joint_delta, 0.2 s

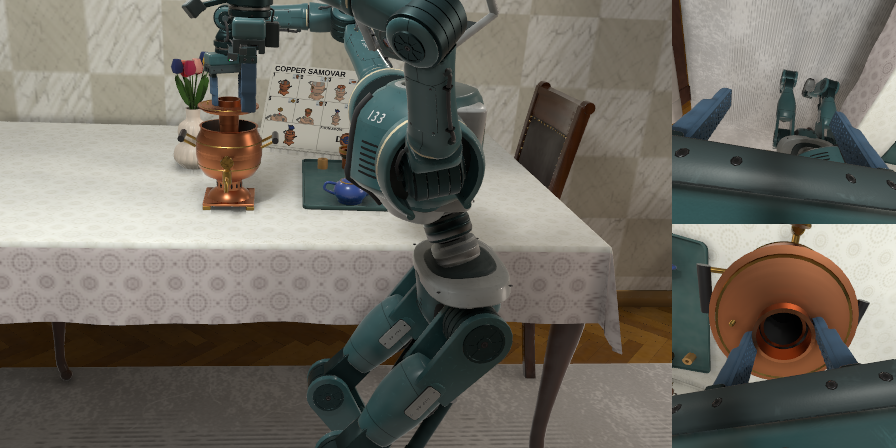R joints -17 123 10 79 -58 88 -118, 417 -525 1062, -1 -1 -100, 91 42 -1, 62. L joints -13 144 46 95 145 -101 40, 352 224 1230, 0 0 -100, 0 -100 0, 110. Torso joints 340. Base. Camera 334 1353 1466, -11 -92 -37, -99 9 5

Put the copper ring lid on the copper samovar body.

R502495496508496494504492 L500499500500500500500500 B500500500
